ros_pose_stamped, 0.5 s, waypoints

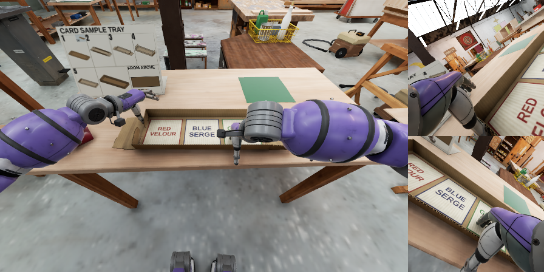R 441 -93 866, -15 0 -99, 99 0 -15, 96, tips 15 -11 123, 21 104 125, 4 107 125, -12 105 122. L 605 253 890, 39 -17 -90, -83 36 -43, 96, tips 15 10 123, 21 -104 125, 4 -105 126, -12 -105 121. Base. Camera 170 3 1273, 62 3 -78, 4 -100 0
right_pose: {position: {x: 0.4414, y: -0.0935, z: 0.8659}, orientation: {x: -0.706, y: -0.704, z: 0.053, w: 0.050}}
right_gripper: {position: 0.0960}
right_thumb: {thumb_x: 0.0155, thumb_y: -0.0109, thumb_z: 0.1235}
right_index: {index_x: 0.0213, index_y: 0.1043, index_z: 0.1247}
right_middle: {middle_x: 0.0040, middle_y: 0.1067, middle_z: 0.1253}
right_ring: {ring_x: -0.0124, ring_y: 0.1051, ring_z: 0.1219}
left_pose: {position: {x: 0.6053, y: 0.2525, z: 0.8904}, orientation: {x: -0.535, y: 0.816, z: -0.183, w: 0.119}}
left_gripper: {position: 0.0960}
left_thumb: {thumb_x: 0.0148, thumb_y: 0.0104, thumb_z: 0.1234}
left_index: {index_x: 0.0215, index_y: -0.1041, index_z: 0.1248}
left_middle: {middle_x: 0.0037, middle_y: -0.1045, middle_z: 0.1255}
left_ring: {ring_x: -0.0124, ring_y: -0.1046, ring_z: 0.1214}
base: {forward: 0.0000, left: 0.0000, turn_left: 0.000}

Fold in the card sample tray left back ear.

right_pose: {position: {x: 0.4408, y: -0.0946, z: 0.8563}, orientation: {x: -0.704, y: -0.704, z: 0.067, w: 0.065}}
right_gripper: {position: 0.0954}
right_thumb: {thumb_x: 0.0161, thumb_y: -0.0101, thumb_z: 0.1233}
right_index: {index_x: 0.0213, index_y: 0.1041, index_z: 0.1247}
right_middle: {middle_x: 0.0051, middle_y: 0.1180, middle_z: 0.1233}
right_ring: {ring_x: -0.0124, ring_y: 0.1051, ring_z: 0.1218}
left_pose: {position: {x: 0.6342, y: 0.2072, z: 0.8902}, orientation: {x: -0.538, y: 0.815, z: -0.181, w: 0.120}}
left_thumb: {thumb_x: 0.0155, thumb_y: 0.0104, thumb_z: 0.1234}
left_index: {index_x: 0.0215, index_y: -0.1042, index_z: 0.1250}
left_middle: {middle_x: 0.0045, middle_y: -0.1042, middle_z: 0.1248}
base: {forward: -0.0001, left: 0.0001, turn_left: 0.000}
